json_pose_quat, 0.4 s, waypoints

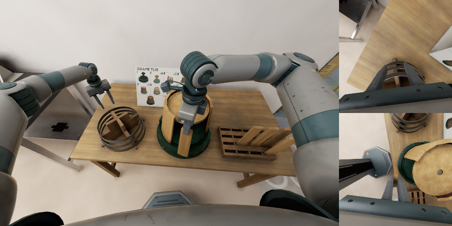R 386 -95 348, -6 0 -100, 89 -45 -5, 14. L 742 366 143, -4 -3 -100, 55 -84 0, 60. Base. Head -5 52. Camera 133 -4 786, 61 -5 -79, -8 -100 0
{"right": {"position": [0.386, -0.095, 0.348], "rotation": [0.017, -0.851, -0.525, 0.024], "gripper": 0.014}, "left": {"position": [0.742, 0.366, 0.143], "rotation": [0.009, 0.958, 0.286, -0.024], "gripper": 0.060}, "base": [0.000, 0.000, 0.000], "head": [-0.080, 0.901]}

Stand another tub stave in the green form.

{"right": {"position": [0.435, -0.056, 0.339], "rotation": [0.024, -0.870, -0.492, 0.015], "gripper": 0.000}, "left": {"position": [0.742, 0.366, 0.144]}, "base": [0.000, 0.000, 0.001]}
